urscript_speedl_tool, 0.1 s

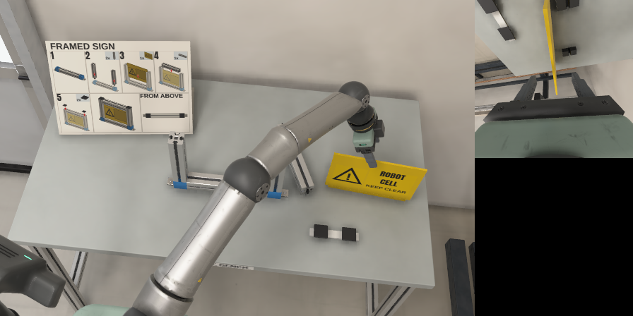R 396 1253 824, 41 91 -9, 21 0 98, 72. Camera 1475, 2 84 54, 100 -2 0

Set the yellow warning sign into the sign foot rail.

speedl(in_tool([-0.001, 0.003, 0.024, 0.00, 0.00, 0.00]), a=5)
rq_move(89)
